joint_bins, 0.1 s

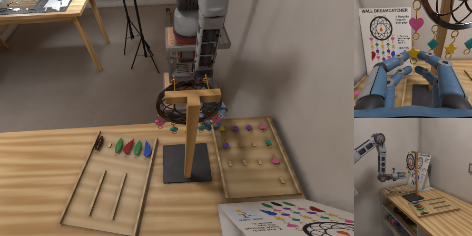R joints -3 51 134 3 -93 90, 838 25 1041, 100 1 -3, 1 -100 1, 14, tips 18 -14 146, 18 16 147, -18 11 145, -18 -10 146. Torso joints 513. Base. Camera 1146 -105 1551, -56 1 -83, 6 100 -2

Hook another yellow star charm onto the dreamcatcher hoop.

129 128 127 127 129 128 21 128 128 128 128 127 128 128 128 128 128 128 128 128 128 128 128
